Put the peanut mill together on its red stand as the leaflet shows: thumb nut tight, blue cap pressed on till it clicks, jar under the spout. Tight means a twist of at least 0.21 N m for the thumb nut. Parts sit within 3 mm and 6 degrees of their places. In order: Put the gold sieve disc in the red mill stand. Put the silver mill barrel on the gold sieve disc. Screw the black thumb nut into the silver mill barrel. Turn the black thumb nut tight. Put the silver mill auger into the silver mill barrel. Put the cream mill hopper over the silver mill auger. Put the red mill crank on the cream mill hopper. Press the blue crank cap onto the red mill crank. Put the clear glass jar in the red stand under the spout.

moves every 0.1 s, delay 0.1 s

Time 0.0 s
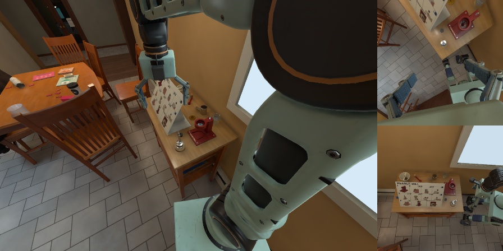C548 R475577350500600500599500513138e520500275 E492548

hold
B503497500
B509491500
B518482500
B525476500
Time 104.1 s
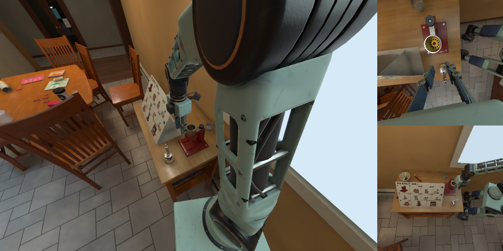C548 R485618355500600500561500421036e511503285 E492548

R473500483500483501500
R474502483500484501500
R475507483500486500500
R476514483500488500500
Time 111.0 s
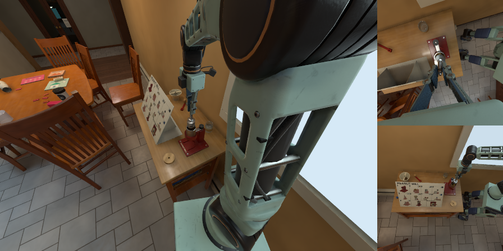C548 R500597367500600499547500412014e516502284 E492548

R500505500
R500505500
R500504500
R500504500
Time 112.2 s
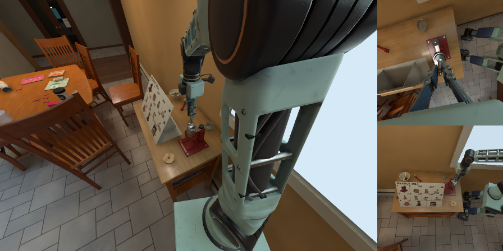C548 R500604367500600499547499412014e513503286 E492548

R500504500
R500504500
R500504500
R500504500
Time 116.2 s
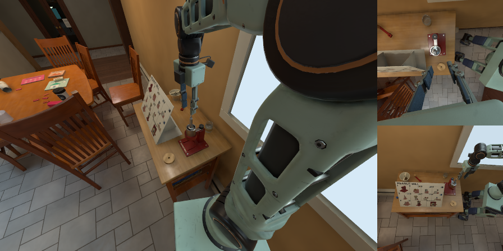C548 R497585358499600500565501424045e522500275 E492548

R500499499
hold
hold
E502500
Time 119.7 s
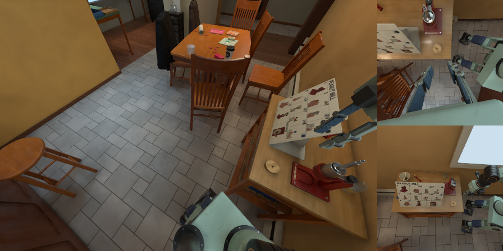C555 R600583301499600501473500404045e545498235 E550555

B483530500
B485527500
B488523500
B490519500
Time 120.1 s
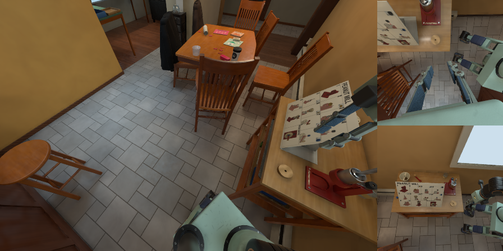C555 R600583301500600501473500404045e544498235 E550555

B492514500
B495509500
hold
B500502498
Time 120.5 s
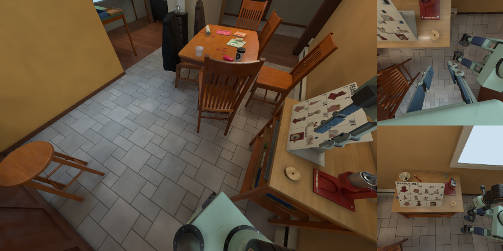C555 R600583301500600501473500404045e545498235 E550555

B501504494
B501508489
B500512484
B500516479
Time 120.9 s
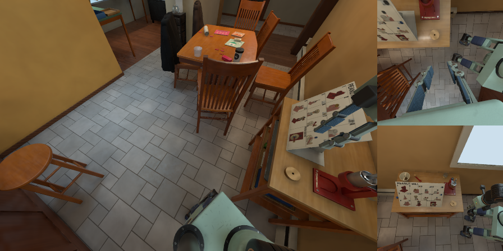C555 R600583301499600501473500404045e545498235 E550555

B501519475
B502521471
B502524467
B502527463
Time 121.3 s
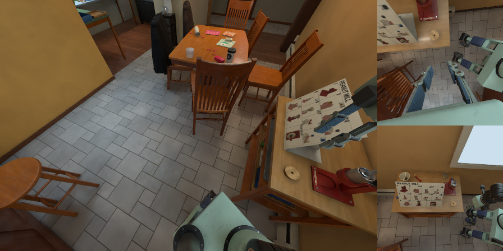C555 R600583301499600501473500404045e545498235 E550555

B502529460
B503531457
B503533454
B503535451
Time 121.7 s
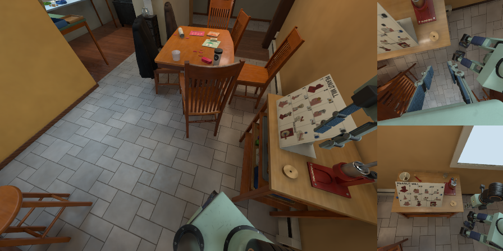C555 R600583301499600501473501404045e545498235 E550555

B503536449
B504538448
B504539447
B504539446
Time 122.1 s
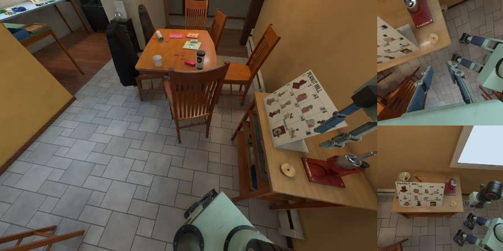C555 R600583301499600501473501404045e545498235 E550555

B503538446
B503538447
B503538447
B504538448
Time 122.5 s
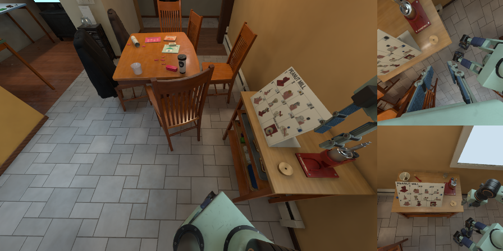C555 R600583301499600501473501404045e544498236 E550555

B504536450
B503534452
B503533454
B503531457
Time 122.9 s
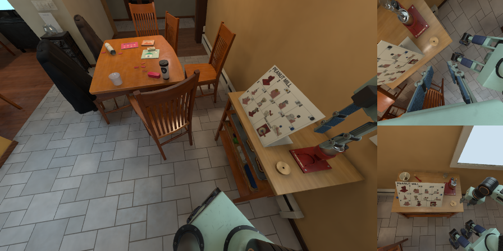C555 R600583301499600501473500404045e544498236 E550555

B502529459
B502526463
B502524467
B502521471
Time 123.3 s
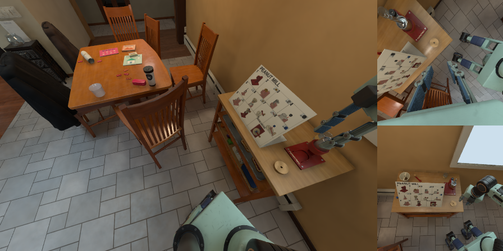C555 R600583301499600501473501404045e544498236 E550555

B501518476
B500515480
B500511484
B501508488
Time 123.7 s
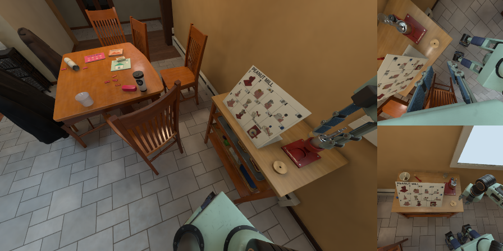C555 R600583301499600501473500404045e545498235 E550555

B501505493
hold
hold
hold
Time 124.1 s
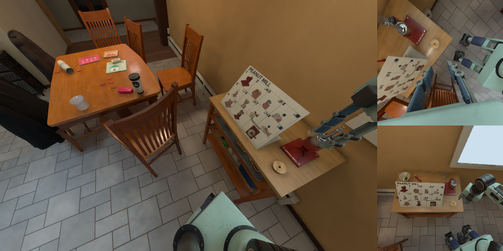C555 R600583301499600501473500404045e545498235 E550555

hold
E499500
E486499
E459497
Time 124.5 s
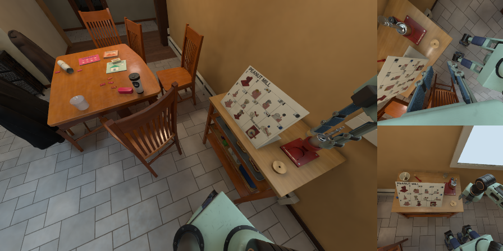C555 R599583303499600501475500403045e545498236 E549555

E425495
E395493
E378492
E378492
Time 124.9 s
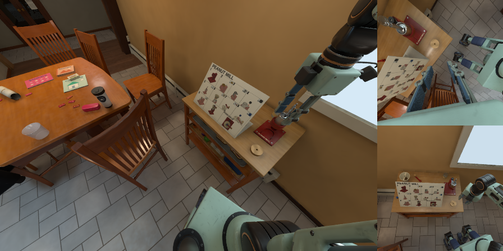C554 R574583331499600500506500400045e542499250 E531554

E395493
E429495
hold
hold
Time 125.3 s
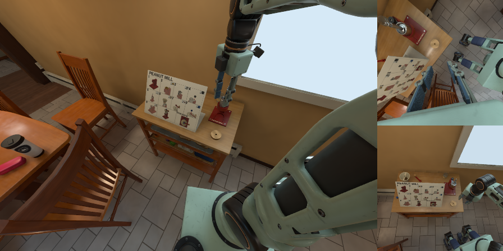C552 R526583354499600500548500412045e532499268 E506552

hold
hold
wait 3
B500501500
B501503500
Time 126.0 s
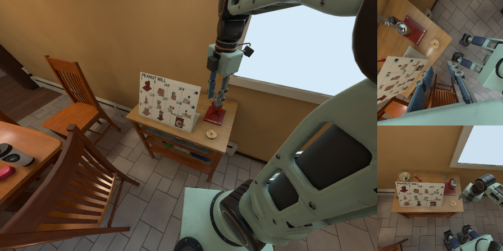C552 R524583355499600500549500413045e531499269 E505552

B503507500
B505510500
B507514500
B508517500
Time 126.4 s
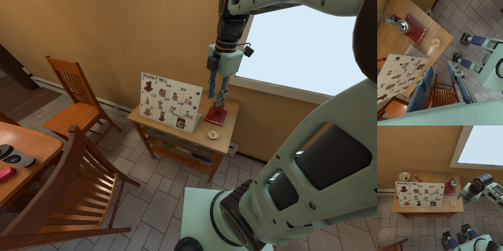C552 R524583355499600500549500413045e532499268 E505552

B509520500
B510523500
B511525501
B512528501
